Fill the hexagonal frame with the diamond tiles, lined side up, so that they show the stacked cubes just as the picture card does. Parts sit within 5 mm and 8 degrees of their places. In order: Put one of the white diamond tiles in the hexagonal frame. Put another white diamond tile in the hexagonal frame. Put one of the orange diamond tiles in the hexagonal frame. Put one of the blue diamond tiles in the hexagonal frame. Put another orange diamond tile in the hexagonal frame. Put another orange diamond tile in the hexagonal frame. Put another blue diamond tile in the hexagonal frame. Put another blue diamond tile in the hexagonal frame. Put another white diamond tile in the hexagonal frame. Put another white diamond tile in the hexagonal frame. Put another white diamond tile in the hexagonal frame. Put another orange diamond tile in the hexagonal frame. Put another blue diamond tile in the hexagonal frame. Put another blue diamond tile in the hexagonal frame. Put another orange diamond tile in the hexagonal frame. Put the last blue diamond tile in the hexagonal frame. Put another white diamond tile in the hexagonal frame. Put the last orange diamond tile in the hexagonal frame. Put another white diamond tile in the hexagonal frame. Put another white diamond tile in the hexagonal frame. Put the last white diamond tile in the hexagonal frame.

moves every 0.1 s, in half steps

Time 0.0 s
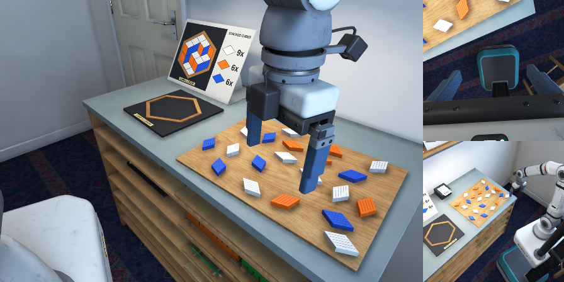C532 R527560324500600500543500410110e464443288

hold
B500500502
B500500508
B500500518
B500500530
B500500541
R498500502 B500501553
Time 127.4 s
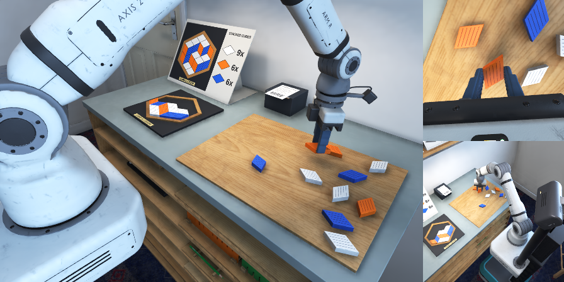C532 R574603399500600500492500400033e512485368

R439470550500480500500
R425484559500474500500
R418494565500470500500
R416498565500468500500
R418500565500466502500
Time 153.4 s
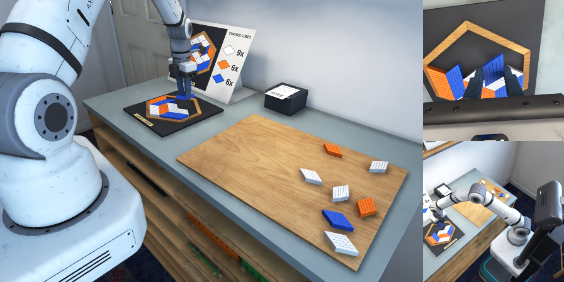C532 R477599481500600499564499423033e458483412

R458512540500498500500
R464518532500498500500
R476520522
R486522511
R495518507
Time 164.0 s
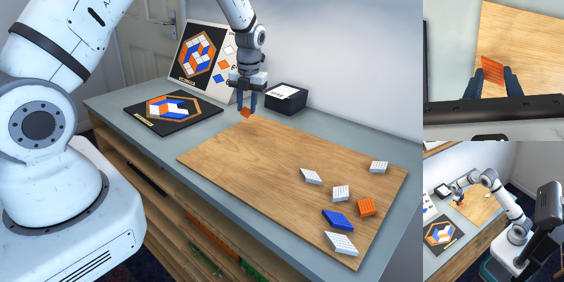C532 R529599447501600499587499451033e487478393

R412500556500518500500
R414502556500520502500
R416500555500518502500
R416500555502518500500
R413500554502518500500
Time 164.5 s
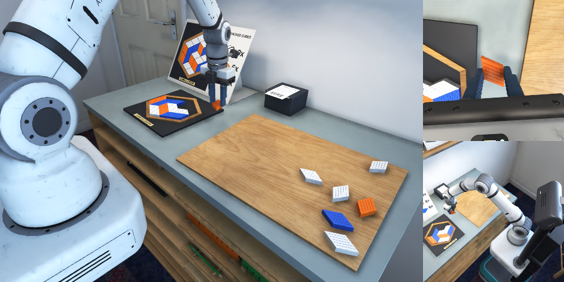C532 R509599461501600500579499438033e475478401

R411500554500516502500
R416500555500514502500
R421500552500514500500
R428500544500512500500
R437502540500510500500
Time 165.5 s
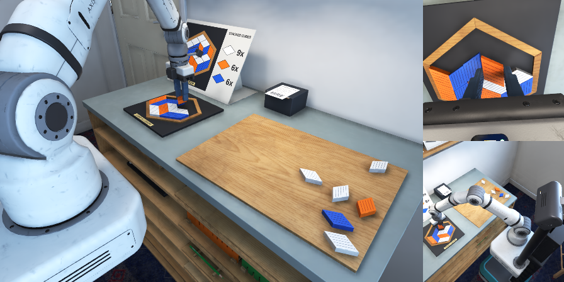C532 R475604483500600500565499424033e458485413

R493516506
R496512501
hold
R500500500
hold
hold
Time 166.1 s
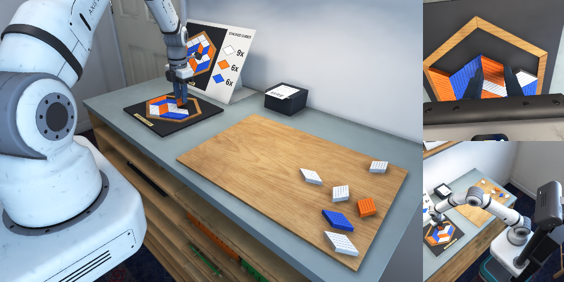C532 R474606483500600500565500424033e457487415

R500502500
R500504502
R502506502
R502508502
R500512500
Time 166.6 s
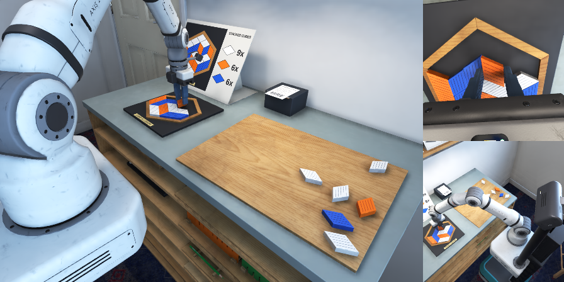C532 R475607483500600500565500424033e458488415

R498512500
R498510498
R498506498
hold
R498500500
R498500500
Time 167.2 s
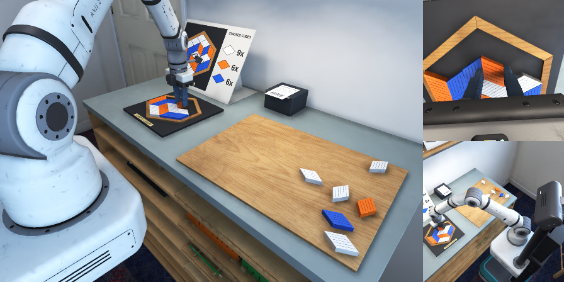C532 R474609483500600500565500424033e458489416

hold
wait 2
R500500498500498500508
hold
R500500500
hold
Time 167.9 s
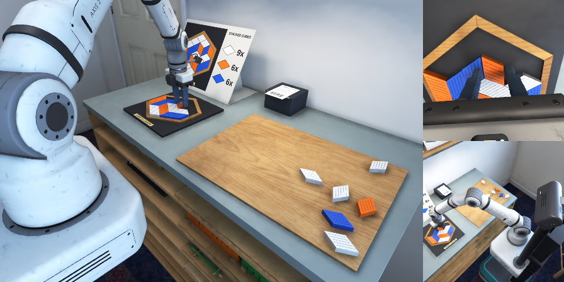C532 R474609483500600500566500425041e457489416

hold
hold
R500492500
R500484500500502500504
R503472495
R508464488500502500500
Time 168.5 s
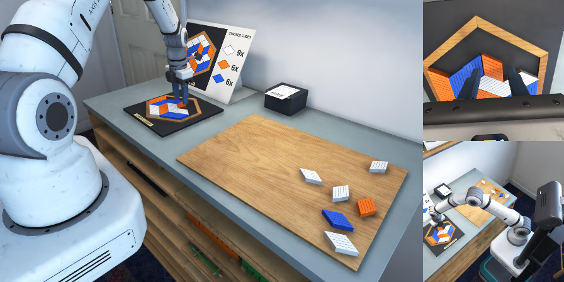C532 R474605483500600500565500424045e457487415

R524464468500504500500
R538472447500508500500
R550482428500512500500
R556492416498514500500
R561498411498516500500
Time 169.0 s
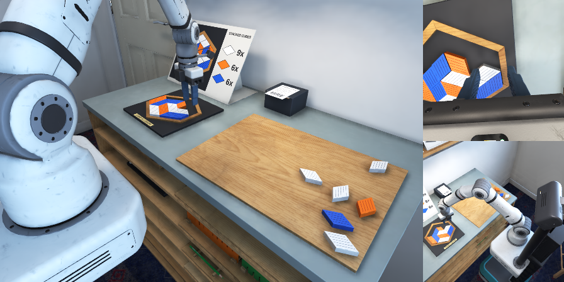C532 R486600466500600500557500418045e463477405

R562500411500518500500
R560500409500518500500
R561500411500518500500
R561500411498520498500
R561500411498520498500
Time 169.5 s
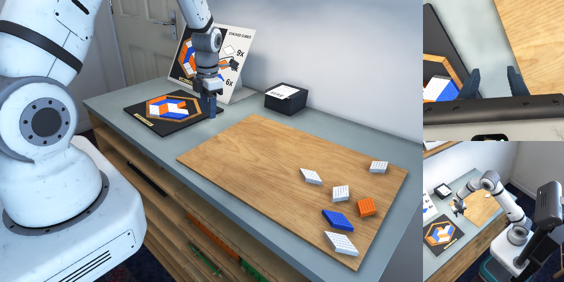C532 R502600441500600500542500409045e472469393

R561500413500522500500
R562500411500522500500
R562498411498522498500
R562498411498522498500
R563498413500522500500
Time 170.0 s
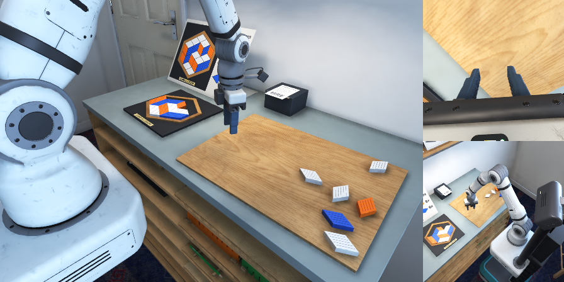C532 R517600420500600500524500403045e481465381

R561500411500522500500
R561500411500522500500
R561500411498522498500
R562500411498522498500
R562500411500522500500
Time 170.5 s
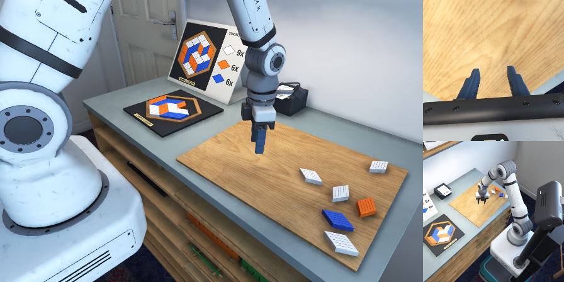C532 R535600393500600500502500400045e491464368

R562500411500522500500
R561498411498522498500
R561498411498520498500
R561500411500518500500
R563500413500518500500
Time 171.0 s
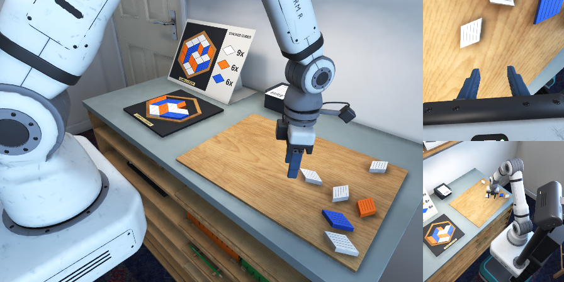C532 R551600369499600500483500401045e499466354

R561500413498518498500
R556500418498516498500
R553502423500512500500
R549510432500510500500
R541518442498510500500
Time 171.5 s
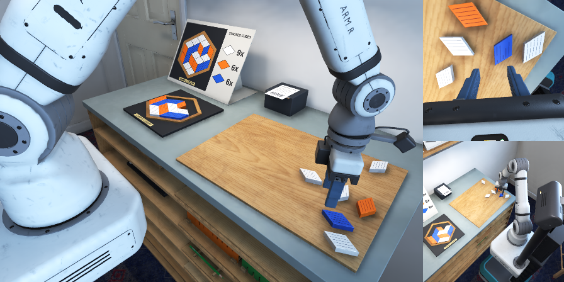C532 R565602348499600500470500404045e507470342

R528528459
R517536476500504498500
R508536488
R503532495
R502522500
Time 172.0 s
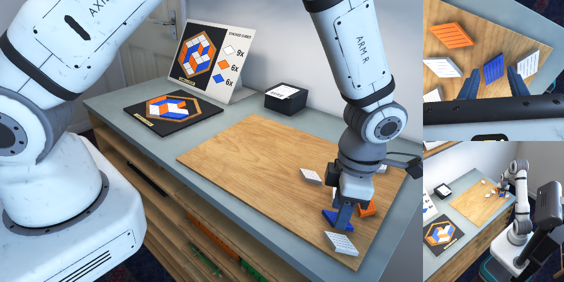C532 R568610343500600500468500405045e514477339

R500514500
hold
hold
hold
R500500500500500500497
hold
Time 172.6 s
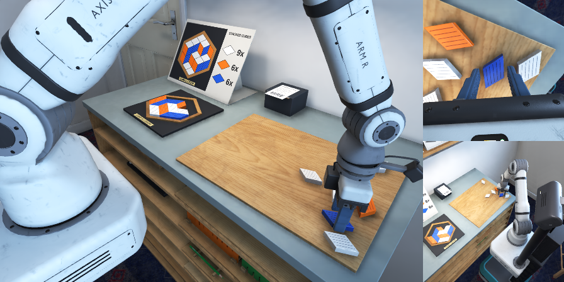C532 R568612343500600500468500405044e514478339

R500500500500500500497
R500500500500500500497
R500500500500500500497
R498498500500500500497
R498498500500500500497
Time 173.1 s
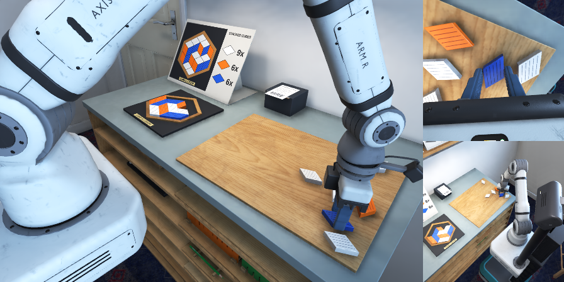C532 R568612343500600500468500405036e514478339

R500500500500500500497
R500500500500500500497
hold
R500500500500500500497
hold
R500500500500500500497
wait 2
R500494500
R500486500
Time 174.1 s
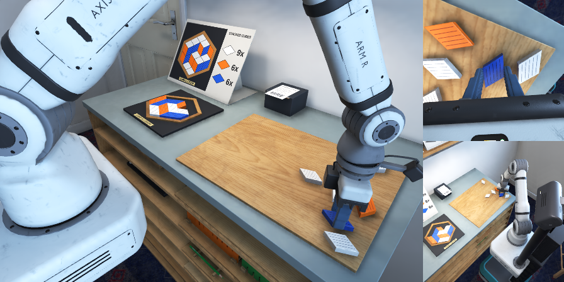C532 R568611343500600500468500405033e514477339

R498470502
R495458507500498500500
R483456526500494500500
R469460548500490500500
R454472569500488500500
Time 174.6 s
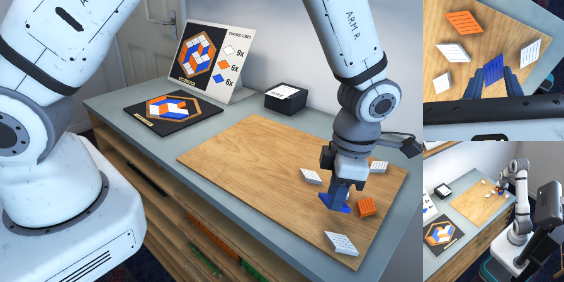C532 R565601349500600500472500404033e507470342

R444484582500486500500
R439492587500482502500
R439496589500482502500
R438500591500482500500
R438500591500480500500
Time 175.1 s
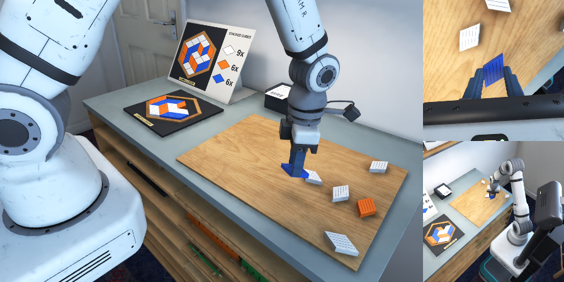C532 R549599372500600499487499401033e499465355

R439500589502478500500
R439500587502478502500
R439500587500478502500
R439500589500476500500
R439498589500476500500
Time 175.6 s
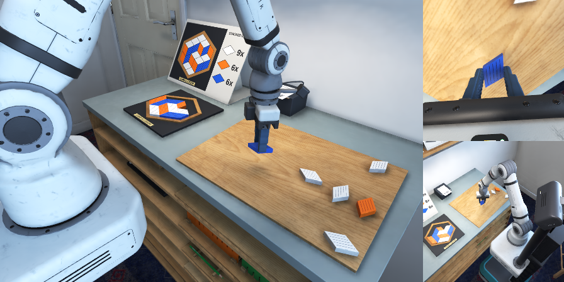C532 R533599396500600499508499400033e490464368

R439498587502476502500
R439500587502476502500
R439500587500478500500
R438500589500478500500
R438500589502476502500
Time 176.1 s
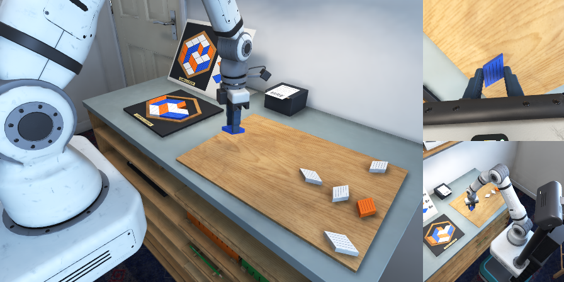C532 R517599420501600499529499404033e481465381

R439500589502476502500
R439500589500478500500
R438500589500478500500
R437500587500478502500
R439498589502480502500
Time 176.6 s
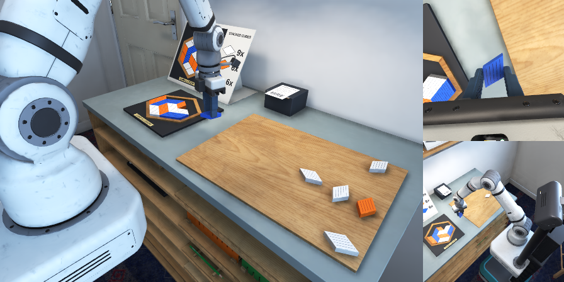C532 R501599445500600499549499413033e472469394

R439500589502482500500
R443500584500484500500
R447502577500486502500
R455502567500488502500
R462504559502490500500
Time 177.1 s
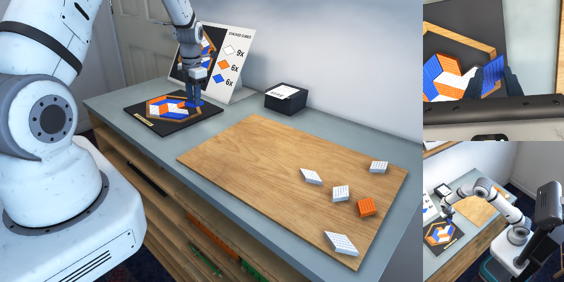C532 R486600466500600499561499421033e464476405

R466510550502492500500
R470516541500492500500
R480520529
R488522519
R495518507
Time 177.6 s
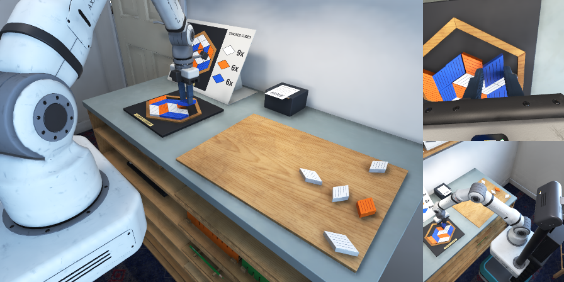C532 R480603476500600499565499424033e460483411

R500512502
hold
hold
hold
hold
R498502498
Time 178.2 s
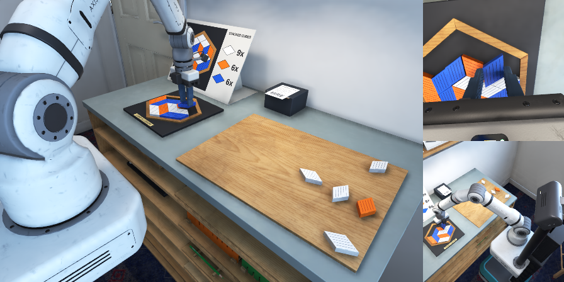C532 R480606477500600499565499424033e461484412

R498504500500498500500
R498506500
R500508500
R500510498
R500512498
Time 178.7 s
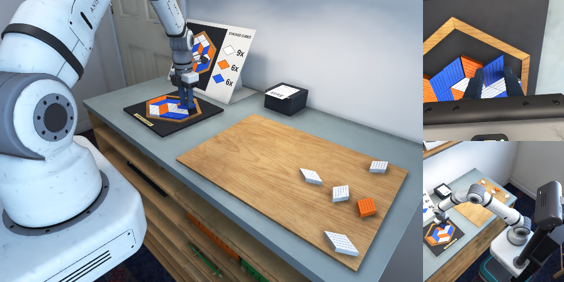C532 R480608477500600499566499425033e461485413

R500510500
R498506500
hold
R496502499
hold
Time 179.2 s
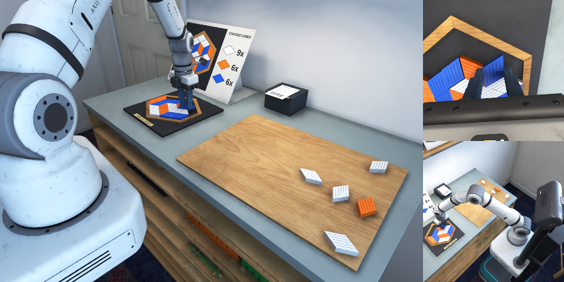C532 R479609477500600499566499425033e461486413

hold
hold
R500498500500500500508
hold
hold
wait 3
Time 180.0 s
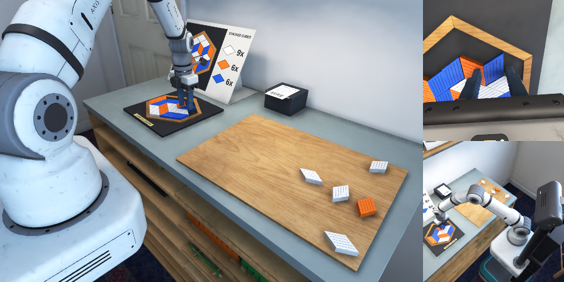C532 R479609477500600499566499425041e460486413

R500494500
R500486498500500500504
R501472496
R508462490
R523464475500498500500
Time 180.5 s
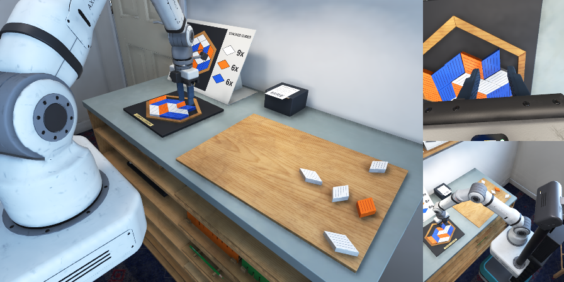C532 R480603475500600499566499425045e460483411

R540474457500496500500
R556484439500494500500
R564490427500492500500
R569496422500492500500
R569500424500492500500
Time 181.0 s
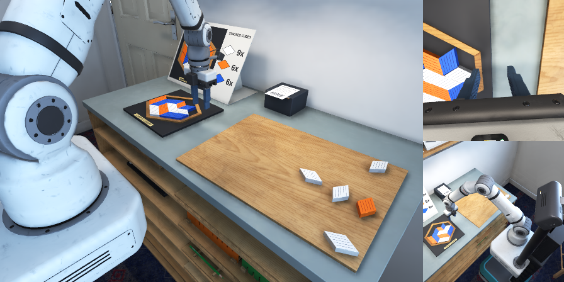C532 R496600457500600500571500429045e468474401

R569500424500492500500
R569500422498490500500
R571498421498490500500
R571500421500490498500
R571502421500488498500
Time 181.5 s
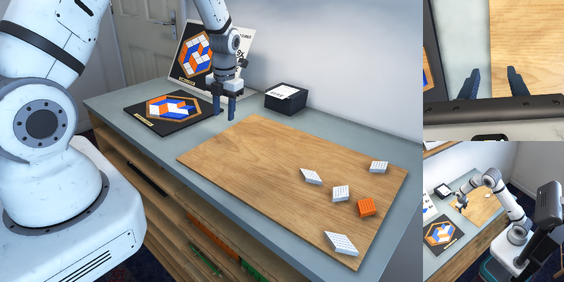C532 R515600436500600500577500436045e478470390

R571500421500488500500
R571500423500490500500
R571500423498490498500
R569498422498488498500
R569496420500488500500
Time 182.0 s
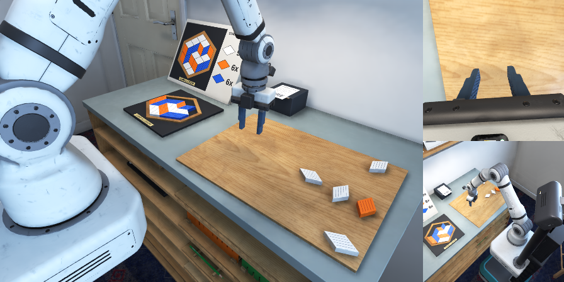C532 R534600414500600500583500445045e489469379

R570498419500490500500
R569500422500490498500
R569500424500490498500
R569498424500490500500
R569500422498490500500
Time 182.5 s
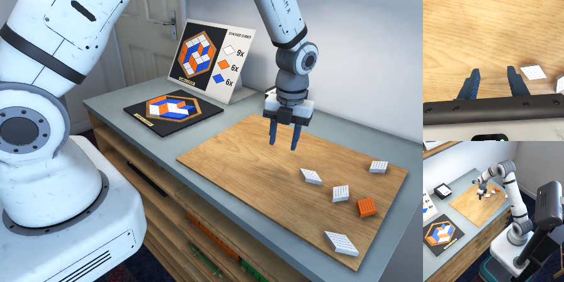C532 R552600393500600501588500453045e499470367

R569502420498490498500
R569502420500490498500
R569500422500492500500
R564504427500492500500
R559506434500494498500
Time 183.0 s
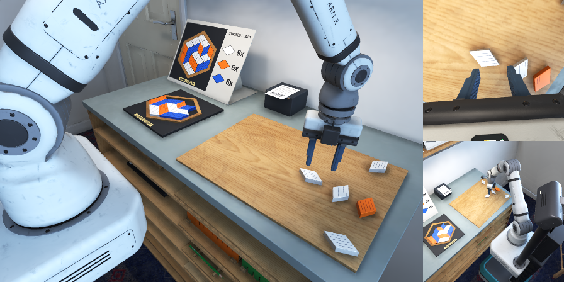C532 R570601372500600501592500461045e508474355

R551512442498494498500
R543516452
R530528467500498500500
R518534480
R508536492
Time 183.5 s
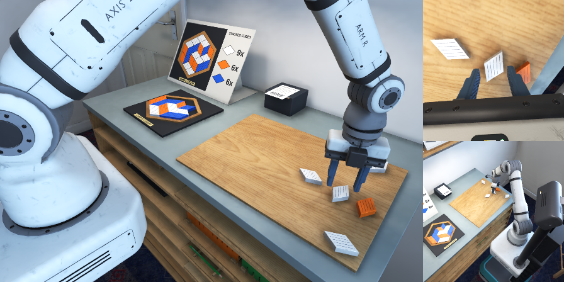C532 R578607362500600500593500463045e515481349

R504528499
R498520500
R498512500
hold
hold
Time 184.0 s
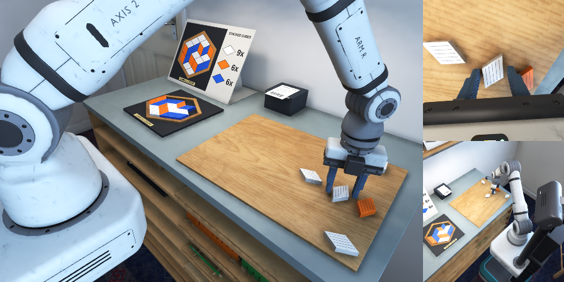C532 R578612362500600500593500463045e518484350

hold
R500500500500500500497
hold
R500500500500500500497
hold
R500500498500500500497
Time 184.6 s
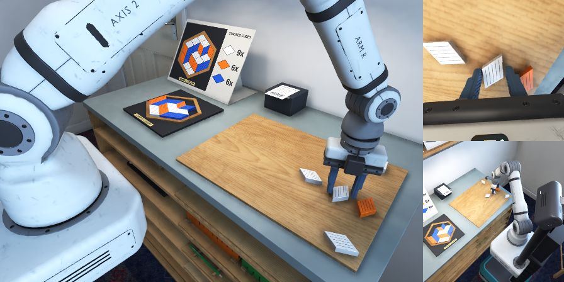C532 R579612362500600500593500463040e518484350

hold
R500500500500500500497
hold
R498498500500500500497
hold
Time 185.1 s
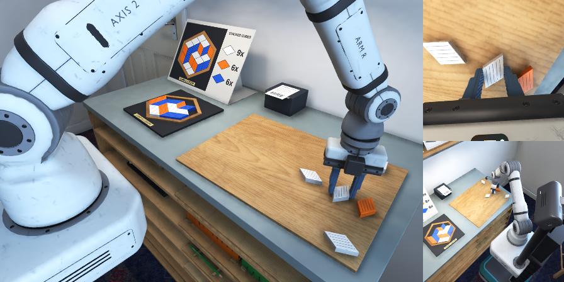C532 R579612362500600500593500463034e518484350

R500500500500500500497
hold
R500500500500500500497
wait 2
R500492500
R500484500
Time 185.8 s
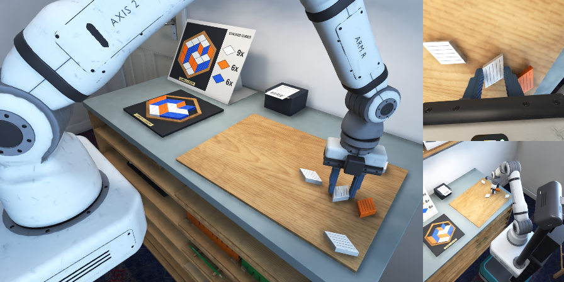C532 R578612362500600500593500463033e517484350

R498470500
R495460505500502500500
R480454523500506500500
R462458543500512500500
R448470560500516500500
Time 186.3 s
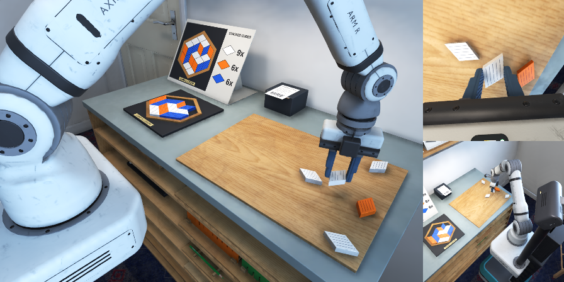C532 R574601367500600500591500459033e511476352

R438484573500518500500
R431494578500520500500
R429498579500522500500
R429500579500524502500
R430500581500526502500
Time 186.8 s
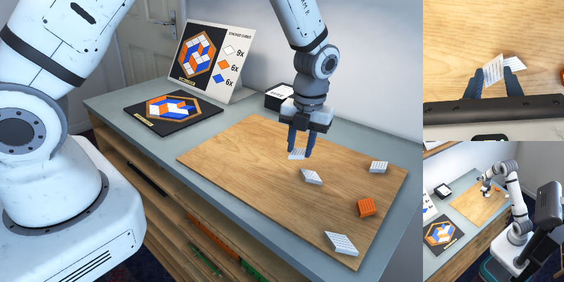C532 R558599386501600499583499444033e501470363

R431500580500526500500
R430498581500526500500
R430500581502528502500
R430500581502530502500
R430500581500530500500
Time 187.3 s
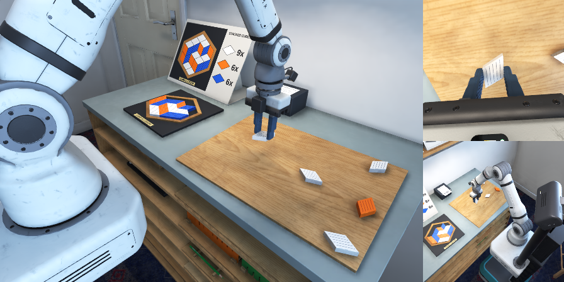C532 R538599410500600500563499423033e492469375

R430500581500530500500
R430500581500530502500
R431500578502530502500
R431498578502530500500
R430498581500530500500
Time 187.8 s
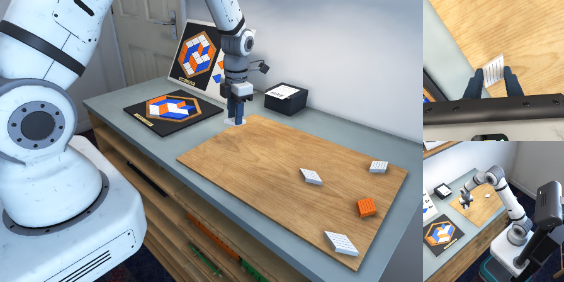C532 R519599432500600500539499408033e481469387

R430500583500530502500
R430502583500530502500
R430500581502530500500
R428498581502530500500
R428498581500528500500
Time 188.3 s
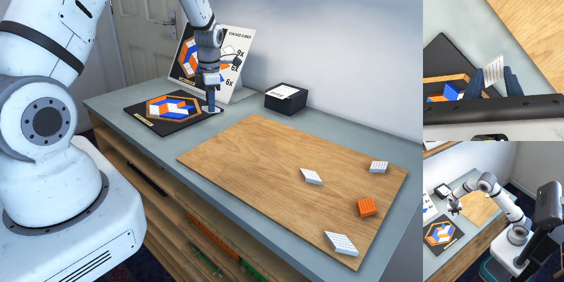C532 R500599455500600499512499401033e471473398

R430498583500528502500
R430500583502528502500
R430500581502526500500
R431500578500524500500
R431500578500522500500
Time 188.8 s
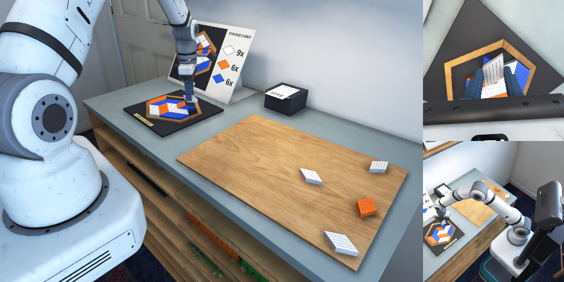C532 R482599477500600499487499401033e461481409

R437500575502520500500
R440500570502518502500
R446502563500516502500
R454506553500514500500
R460512543502510500500
